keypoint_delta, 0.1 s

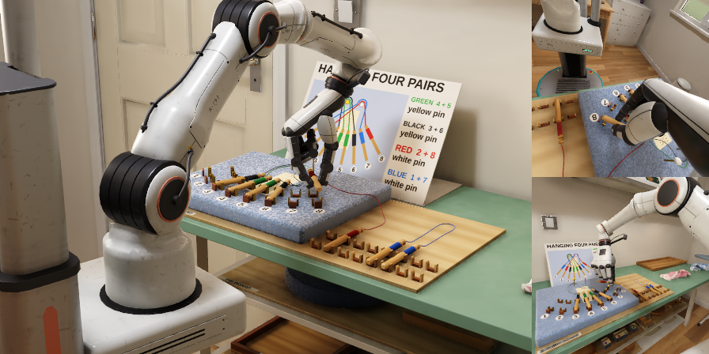R 106 612 1750, 14 97 -20, -99 13 -9, 0, tips 22 52 176, 23 82 178, 9 65 89, -14 60 79, -31 59 73. Camera 713, 0 33 94, 100 0 0

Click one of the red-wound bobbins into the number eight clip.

R498503499500500503500500503t502515495i502485495m500500500r500500500l501500500
